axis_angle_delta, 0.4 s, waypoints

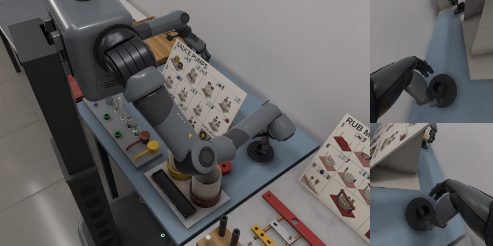R 528 -265 929, 0 0 -100, 48 88 0, 67, tips 17 5 124, 27 88 124, 6 89 125, -13 40 67. L 554 281 928, 0 0 -100, -66 75 0, 66, tips 17 -6 124, 27 -88 125, 6 -88 124, -13 -40 67. Base. Camera -138 -875 1967, 32 59 -74, 88 -48 0

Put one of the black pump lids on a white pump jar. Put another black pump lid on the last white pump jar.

right position: 0.0 -0.1 -3.9; gripper: 6.7; thumb: 0.0 0.0 0.0; index: 0.0 0.0 0.0; middle: 0.0 0.0 0.1; ring: 0.0 0.0 -0.1
left position: 0.3 0.0 -3.7; gripper: 6.6; thumb: 0.0 0.0 0.0; index: 0.0 0.0 0.0; middle: 0.0 0.0 0.0; ring: 0.0 0.0 0.0
base: 0.0 0.0 0.0
